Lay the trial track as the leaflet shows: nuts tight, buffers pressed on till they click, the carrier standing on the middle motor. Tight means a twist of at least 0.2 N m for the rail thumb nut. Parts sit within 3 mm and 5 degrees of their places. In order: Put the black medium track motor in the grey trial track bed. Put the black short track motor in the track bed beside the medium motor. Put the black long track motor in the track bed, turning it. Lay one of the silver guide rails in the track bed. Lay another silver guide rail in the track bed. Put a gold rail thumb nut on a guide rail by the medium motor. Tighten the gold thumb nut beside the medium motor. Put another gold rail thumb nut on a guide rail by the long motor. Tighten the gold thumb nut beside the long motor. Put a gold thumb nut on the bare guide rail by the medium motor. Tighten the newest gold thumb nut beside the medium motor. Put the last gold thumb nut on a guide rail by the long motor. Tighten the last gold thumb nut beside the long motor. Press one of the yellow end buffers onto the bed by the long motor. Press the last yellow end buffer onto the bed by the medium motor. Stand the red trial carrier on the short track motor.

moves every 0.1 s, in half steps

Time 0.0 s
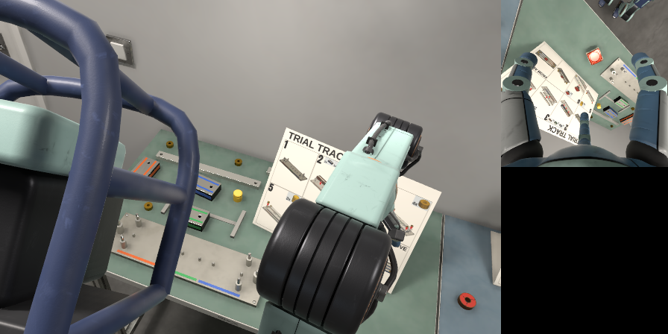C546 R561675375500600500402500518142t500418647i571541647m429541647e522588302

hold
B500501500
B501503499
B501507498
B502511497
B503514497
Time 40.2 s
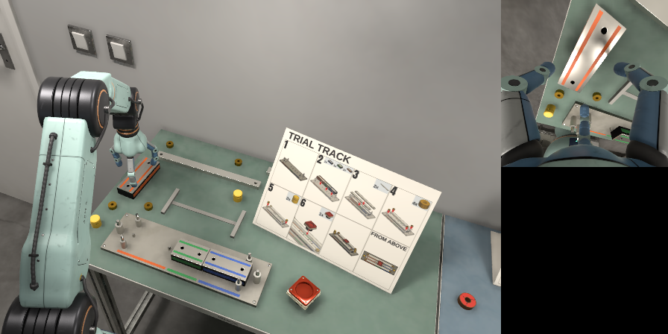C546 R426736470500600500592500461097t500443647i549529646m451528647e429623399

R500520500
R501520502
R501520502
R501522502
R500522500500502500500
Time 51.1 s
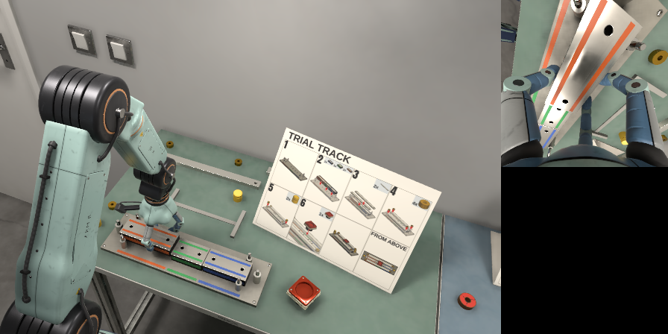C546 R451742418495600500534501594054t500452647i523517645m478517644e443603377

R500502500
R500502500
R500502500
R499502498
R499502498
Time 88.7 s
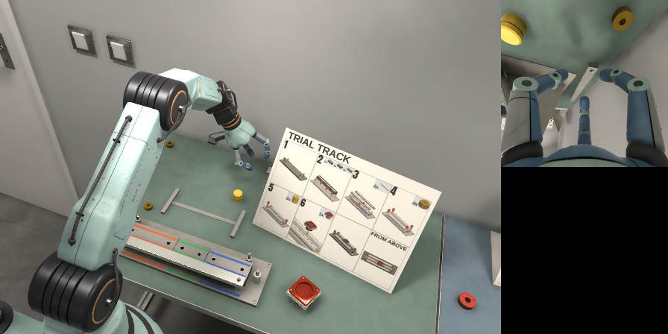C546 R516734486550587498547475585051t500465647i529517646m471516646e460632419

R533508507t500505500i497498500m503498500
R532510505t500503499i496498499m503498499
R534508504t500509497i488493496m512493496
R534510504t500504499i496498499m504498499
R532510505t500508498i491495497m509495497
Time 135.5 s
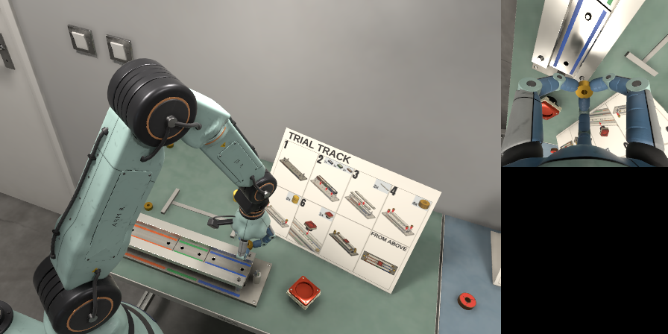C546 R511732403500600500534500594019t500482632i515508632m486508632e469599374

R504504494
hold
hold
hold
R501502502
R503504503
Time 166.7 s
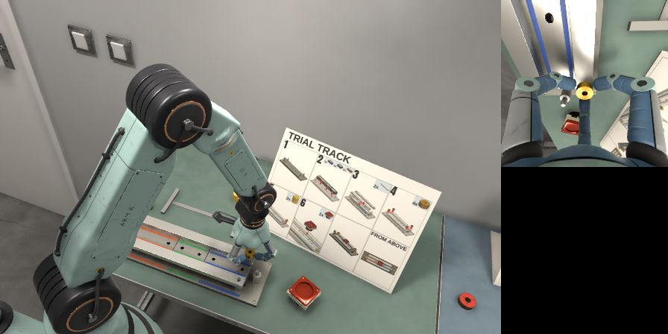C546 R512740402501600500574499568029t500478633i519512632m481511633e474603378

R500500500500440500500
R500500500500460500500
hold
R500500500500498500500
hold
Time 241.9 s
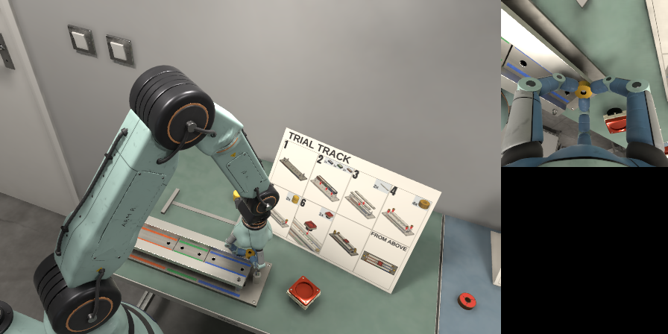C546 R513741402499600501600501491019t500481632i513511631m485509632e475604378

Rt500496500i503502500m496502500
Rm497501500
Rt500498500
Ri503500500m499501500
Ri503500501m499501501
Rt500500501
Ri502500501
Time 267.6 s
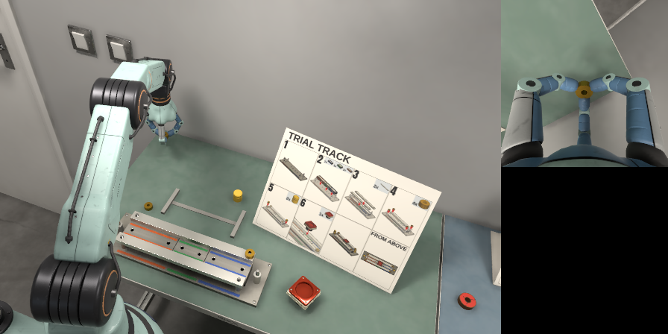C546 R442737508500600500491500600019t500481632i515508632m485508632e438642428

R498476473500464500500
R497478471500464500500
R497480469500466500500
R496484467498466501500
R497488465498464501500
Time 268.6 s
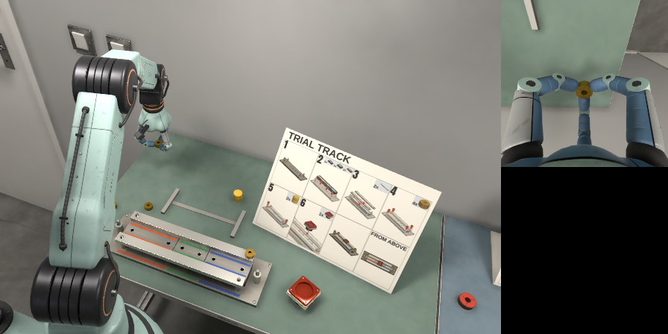C546 R440731490500600501431500573019t500481632i515508632m485508632e438623417

R494500464498466501500
R497498465500466500500
R496498463500464500500
R496498463500464500500
R496500463498466501500
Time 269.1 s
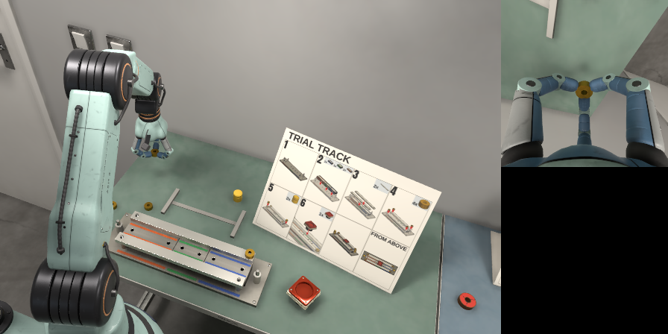C546 R439730480500600501411500546019t500481632i515508632m485508632e437616411

R496500463498466501500
R496498463500466500500
R494496464500466500500
R494498464499466498500
R494500464499466498500
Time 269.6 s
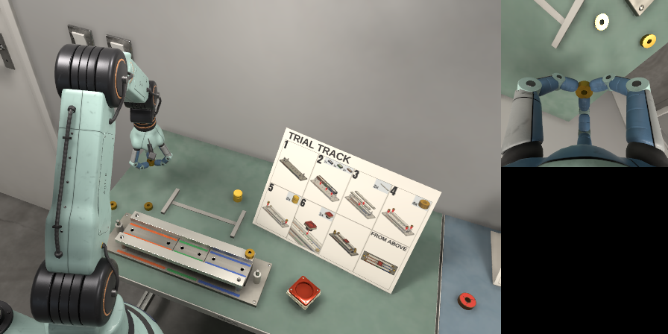C546 R438730470500600500401500516019t500481632i515508632m485508632e437610405

R494500464500464500500
R495500465498464501500
R495498465498466501500
R495498465500466500500
R496498463500466500500
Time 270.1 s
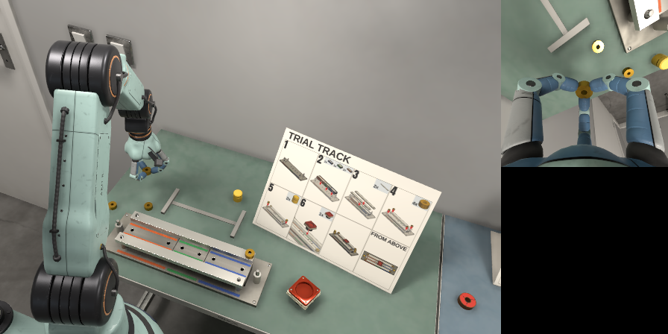C546 R436730460500600500402500482019t500481632i515508632m485508632e436606400

R496500463500466500500
R496502463500464500500
R497502465500466500500
R497500465498466501500
R497500465498464501500
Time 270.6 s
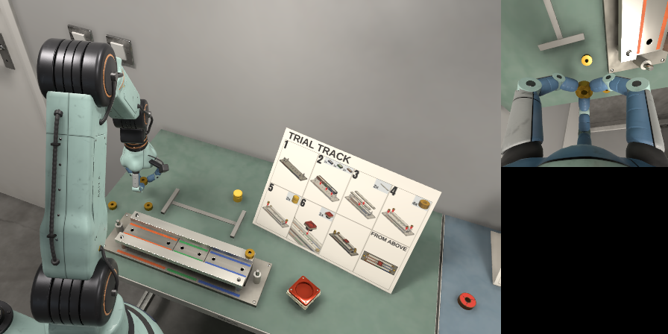C546 R435730450500600500413500451019t500481632i515508632m485508632e436602395

R498500462500464500500
R498498462500466500500
R496500463500466500500i495497497
R496500463500466500500
R496502463500466500500
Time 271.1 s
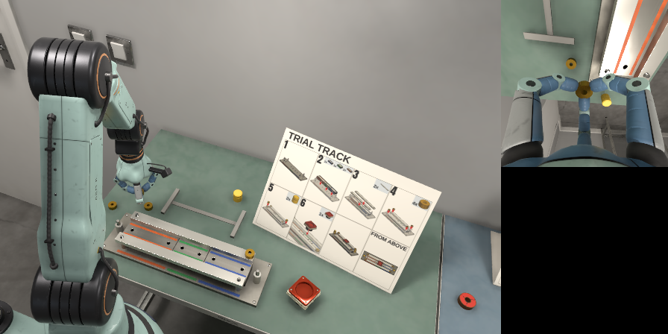C546 R435730440500600500434500425019t500481632i515508632m485508632e436598389

R494504464500466500500
R496506467499468498500
R497510471499478498500
R499514477500490500500
R500516483
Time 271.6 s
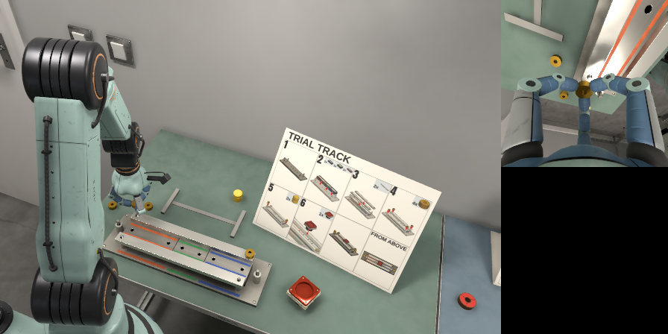C546 R434733432500600500450501413019t500481632i515508632m485508632e435596386

R500518489
R500518494
R499514496
R499510496500498500500
R500508496
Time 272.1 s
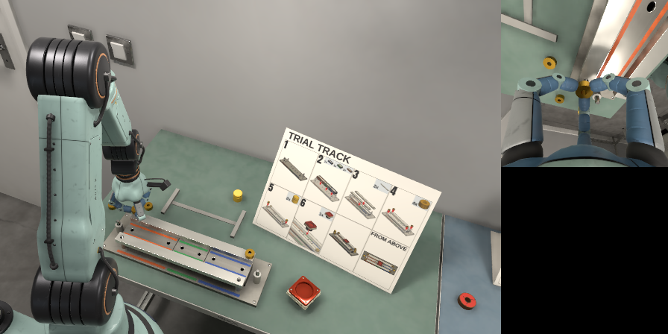C546 R434737431500600500451500413019t500481632i515508632m485508632e435598389

hold
R500502500
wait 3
R499500498
R500500496
R501500497
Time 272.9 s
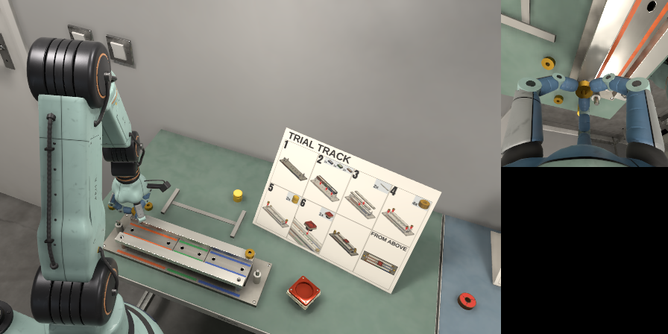C546 R434738430500600500451500413019t500481632i515508632m485508632e436598389

R502502499
R500504500
R500504500
R500504500
hold
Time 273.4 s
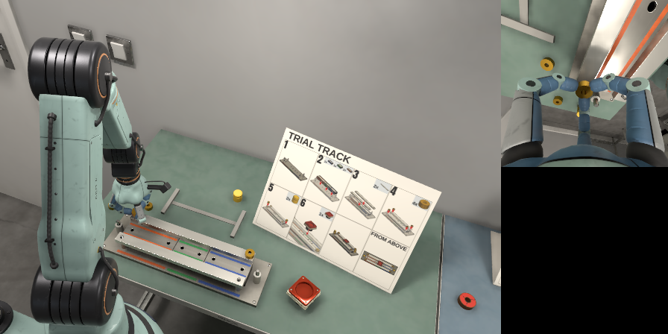C546 R434738430500600500451500413019t500481632i515508632m485508632e436599390

R501502502
R501504502
R500504500
hold
R500502500
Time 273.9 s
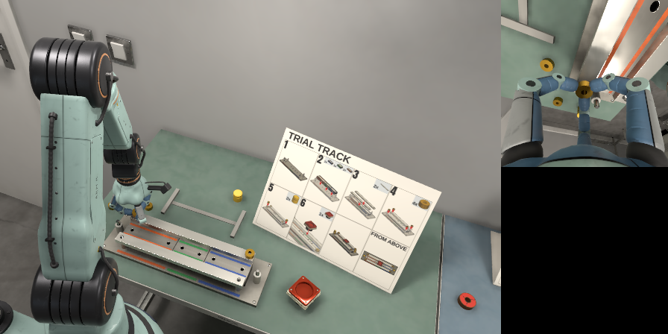C546 R434739430500600500451500413019t500481632i515508632m485508632e436599390

R500504500
R500504500
hold
R502502499t500502499i496497498
R501504497
R500500500m505498497
hold
Ri496498498
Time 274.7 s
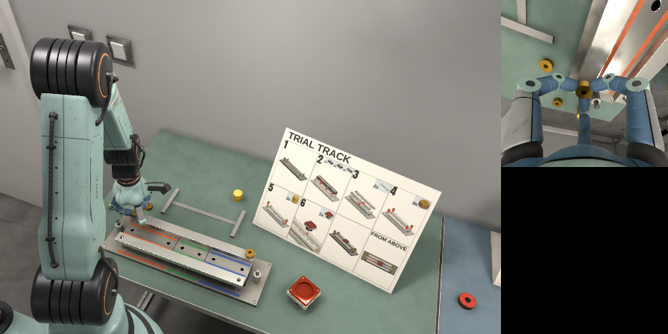C546 R434740430500600500451500413019t500481632i515508632m485508632e436599391

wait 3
R500500500500502500500t500502499i497498499m504498498
R500500500500520500500
R500500500500542500500
R502502499500568500500
R502502499501590502500
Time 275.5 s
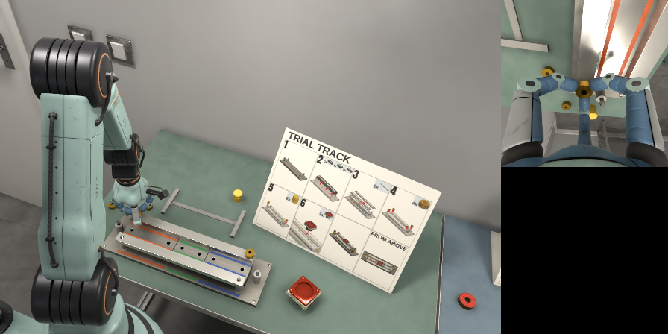C546 R434740430500600500427501432020t500481632i515508632m485509632e436599391

R500500500501600502500i496498498
R500500500498602501500t500503499i495498497m505497497
R502502499498602501500i494498497m505496497
R502502499500604500500
R499500498500604500500
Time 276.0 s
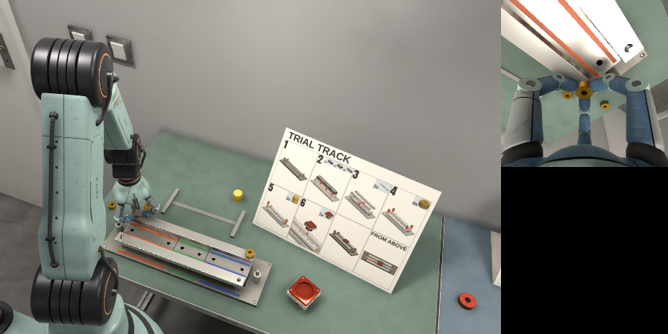C546 R434740430500600500402500521019t500481632i515508632m485508632e436599391

R499500498500602500500
R501502497500604500500
R501502497500600500500
R499500498501602502500
R499500498501602502500
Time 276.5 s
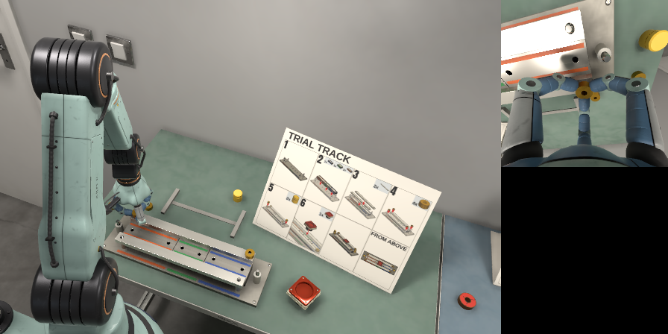C546 R434740430500600500461500592019t500481632i515508632m485508632e436599391

R501502497500604500500
R499502498500604500500
R499500498500602500500m506496496
R499500498500602500500
R499500498500602500500
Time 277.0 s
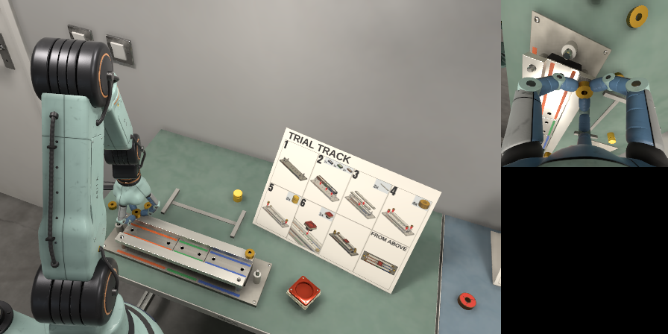C546 R434740430500600500552500585019t500481632i515508632m485509632e436599391

R499502498500604500500
R499502498501604502500
R499500498501604502500
R499500498500602500500
R497500499500604500500m505496497
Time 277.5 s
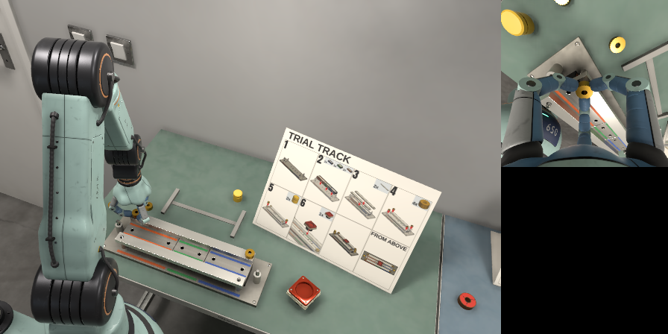C546 R434740430500600500600500504019t500481632i515508632m486508632e436599391

R497500499500602500500
R500502500500602500500
R500502500500602500500
R498500501500598500500
R498500501500582500500t500503498
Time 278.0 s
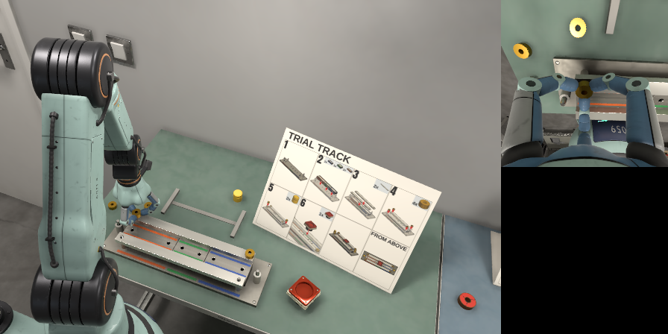C546 R434740430500600500562500421019t500481632i515508632m486508632e436599391

R500500500500562500500
R500500500500534500500
hold
hold
Ri495499498m504497498
Rt500501499i498499499m502499499
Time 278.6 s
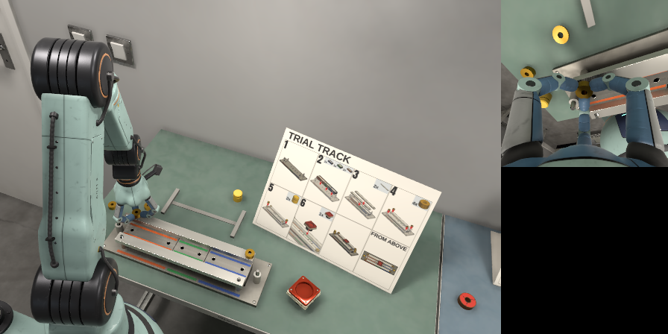C546 R434740430500600500536500407020t500481632i515508632m485508632e436599391

Rt500499500i501500500m499500500
Rt500497500i503501500m497501500
Rt500496500i503502500m497502500
R500502500
Rt500499500i502502500m498502500
Rm498501500
hold
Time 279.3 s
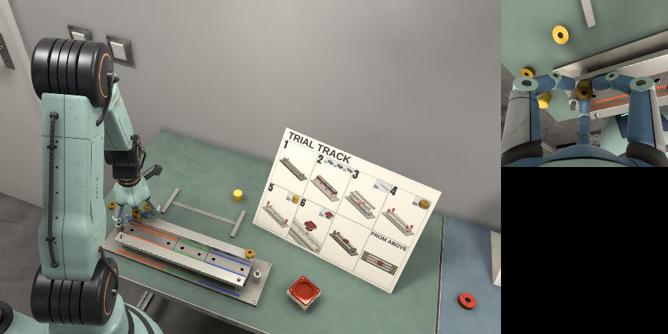C546 R434740430500600500536500407029t500477632i519511632m481511632e436600391

hold
hold
R500500500500480500500
R500500500500454500500i500501500
R500500500500430500500
R500500500500412500500
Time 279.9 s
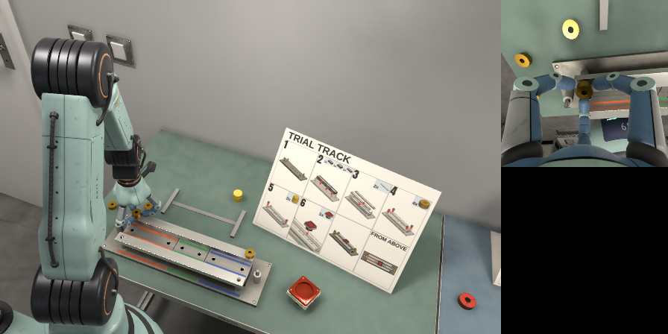C546 R434740430500600500563500422029t500477632i519511632m481511632e436600391

R500498500500402500500
R500498500500400500500
R500500500500400500500
R500502500500400500500
R500502500500400500500
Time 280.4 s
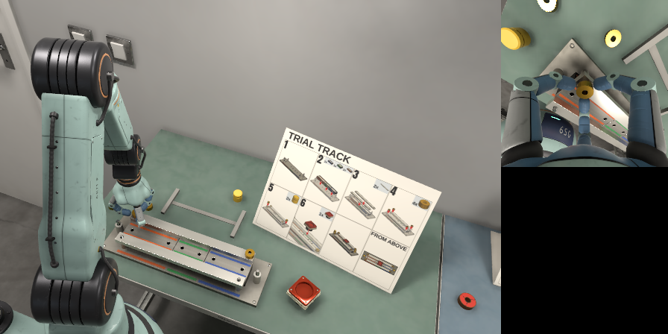C546 R434740430500600500600500505029t500477632i519512632m481511632e436600391

R500500500500400500500
R500500500500400500500
R500500500500400500500
R500500500500398500500
R500500500500398500500
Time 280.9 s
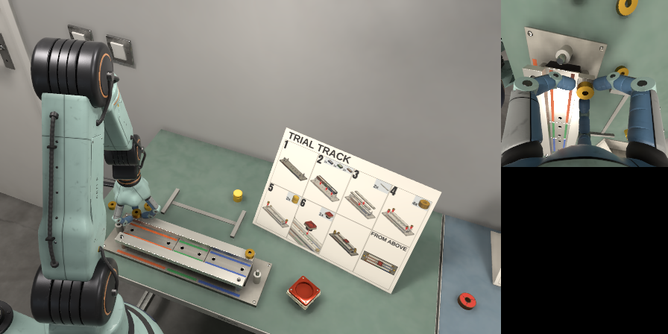C546 R434740430500600500555500584029t500477632i519512632m481511632e436600391

R500500500500398500500
R500500500500398500500
R500500500500402500500
R500500500500400500500
R500500500500398500500
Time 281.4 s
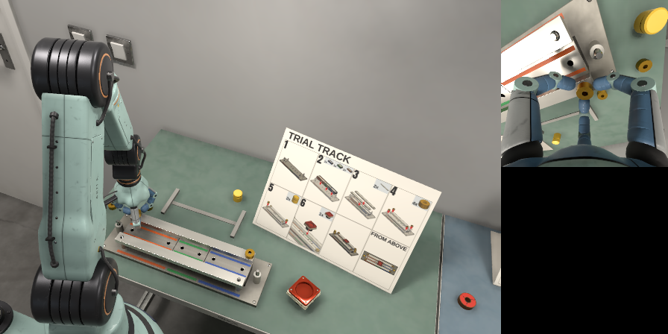C546 R434740430500600500465500594029t500477632i519512632m481511632e436600391

R500498500500398500500
R500498500500398500500
R500500500502402499500
R500502500502400499500
R500500500499398498500
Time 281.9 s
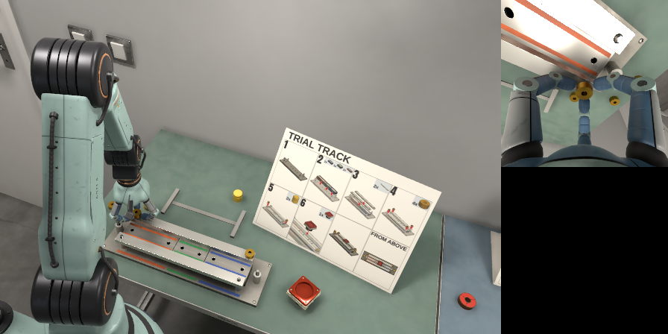C546 R434740430500600501403499526029t500477632i519512632m480511632e436599391

R498500501499398498500
R498500501500400500500
R500500500500402500500
R503500501500400500500
R501500502500398500500
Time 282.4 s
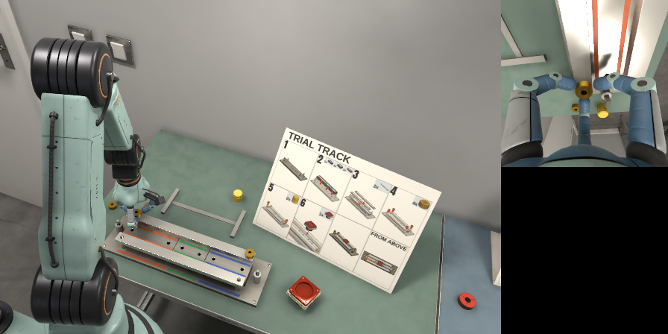C546 R434740430500600500423500436029t500477632i519512632m480511632e436600391

R500500500500404500500
R500500500500422500500
R500500500500442500500
R500502500500468500500
hold
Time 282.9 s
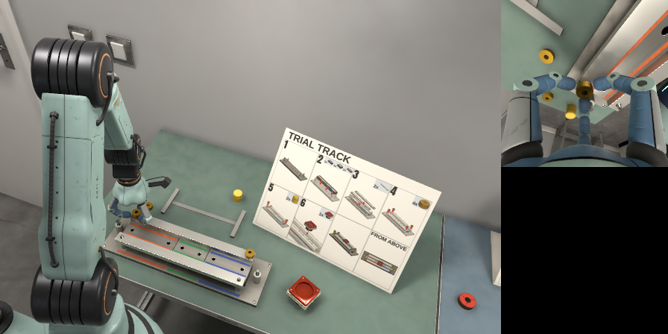C546 R434740430500600500476500403029t500477632i519512632m481511632e436600392

hold
hold
Rt500505500i496497500m504498500
hold
Rm504498500
Rt500503500i496498500m504498500
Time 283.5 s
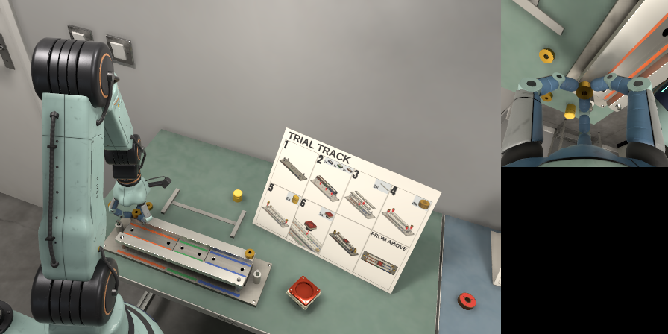C546 R434740430500600500476500403021t500482632i516509633m484509633e436600392

Rt500499500i499499499m501500499
Rt500501499i496498498m503498498
Rt500503498i494497496m506497496
hold
Rt500504498i494496496
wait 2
R500500500500520500500m506497497
R500500500500546500500
R500500500500572500500
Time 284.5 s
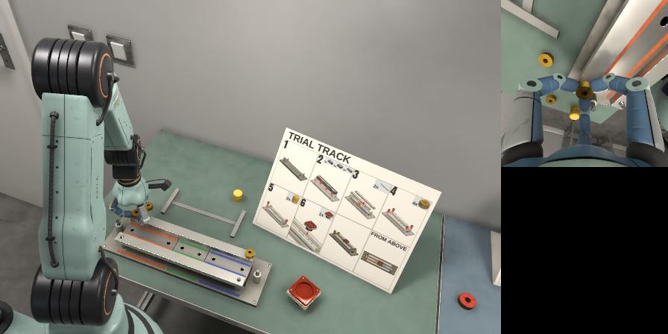C546 R434740430500600500460500408019t500482632i515508632m485509632e436600392

R500500500500590500500
R500500500500596500500
R501500497500602500500
R501500497500602500500
R502500499500600500500
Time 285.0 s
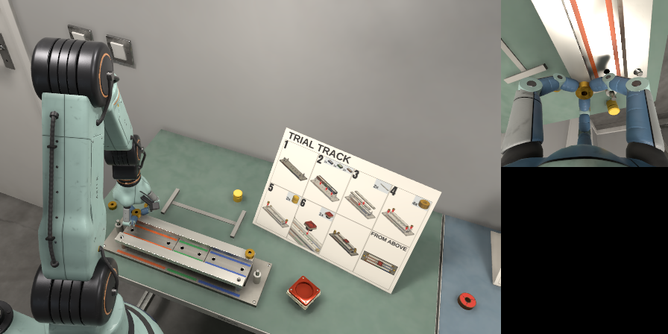C546 R434740430500600500404500474019t500482632i515508632m485509632e436600392

R502500499500602500500
R500500500500602500500
R499500498500600500500
R499500498501600502500
R499500498501600502500
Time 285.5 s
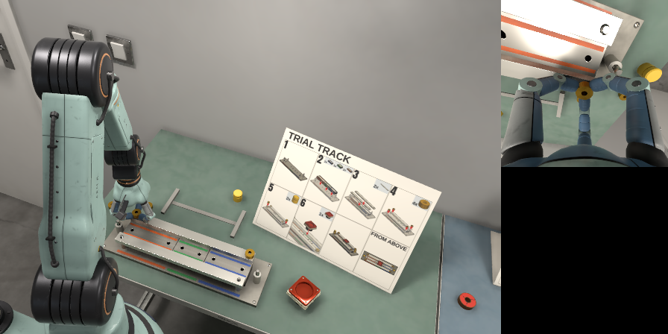C546 R434740430500600501423500564019t500482632i515508632m485509632e436600392

R499500498498600501500
R499500498498600501500m505496496
R499500498500600500500
R499500498500602500500
R499500498500600500500
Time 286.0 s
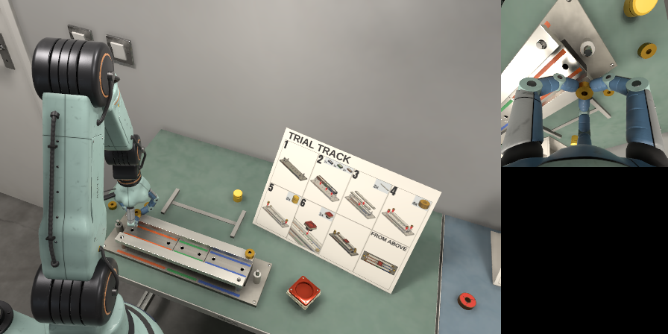C546 R434741430500600500507500600019t500482632i515508632m485508632e436600392

R500500500500600500500
R497498499500600500500
R497498499500602500500
R499498498502600499500
R500498500502600499500
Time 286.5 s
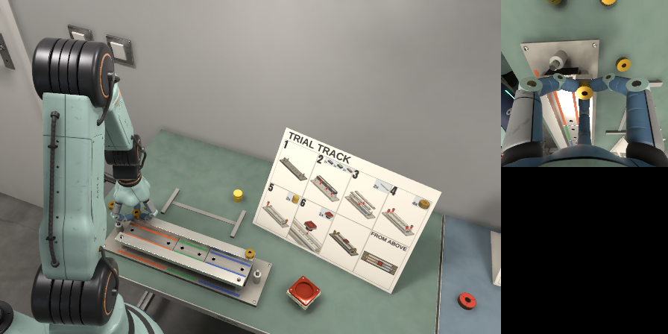C546 R434741430500600500584500554019t500482632i515508632m485508632e436600392

R497498499500602500500
R500498500500602500500
R500500500500602500500
R500500500500602500500
R500498500500600500500
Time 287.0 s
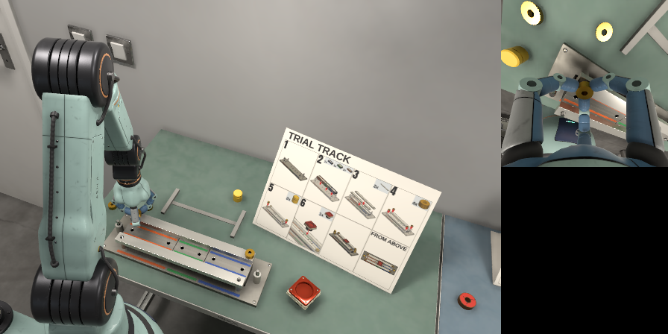C546 R434741430500600500593500463019t500482632i515508632m485508632e436600392

R500498500500602500500
R500498500500598500500
R500498500500582500500
R500498500500558500500
R500498500500532500500
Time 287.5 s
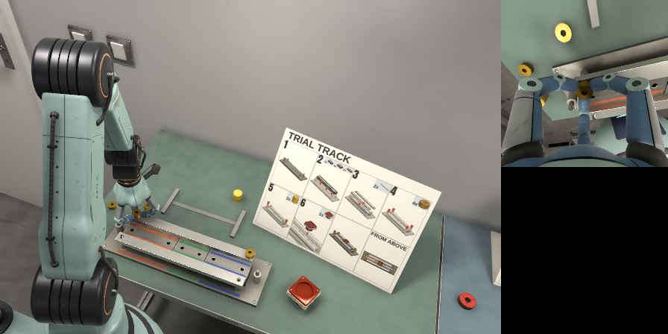C546 R434741430500600500539500408019t500482632i515508632m485508632e436600392

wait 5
R500496500
hold
hold
Rt500503498i495498497m504498498
Rt500501499i498499499m501499499
Rt500499500i501500500m499500500
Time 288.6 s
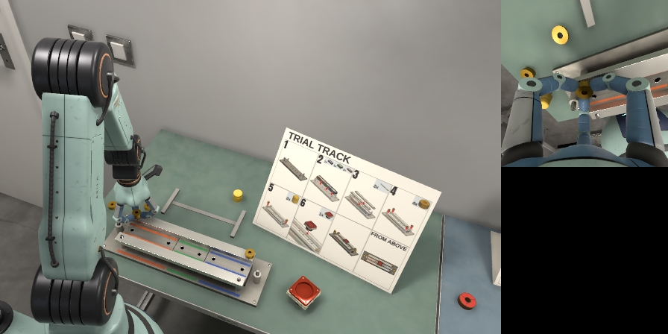C546 R434740430500600500535500406020t500482632i516508633m484508632e436600392

Rt500497500i503501500m497502500
Rt500496500i503502500m497502500
hold
Ri502502500
Rm499501500
Rm499501500
hold
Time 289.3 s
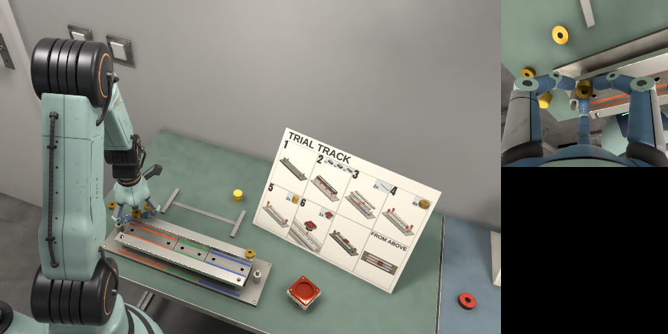C546 R434740430500600500535500406029t500477632i520511633m480511632e436600391

hold
Rm500501500
hold
R500502500
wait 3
R500500500500478500500
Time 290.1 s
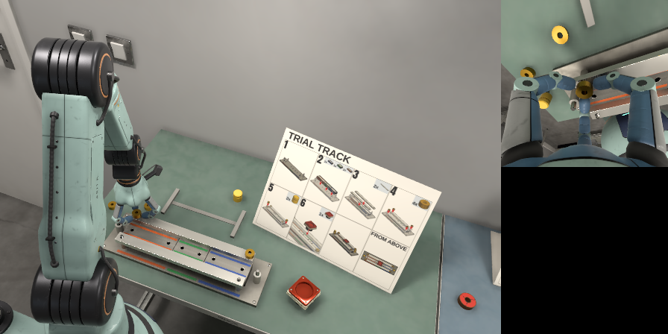C546 R434740430500600500536500407029t500477632i520511633m481511632e436600392

R500500500500454500500
R500500500500430500500
R500500500500412500500
R500500500500402500500
R500500500500398500500
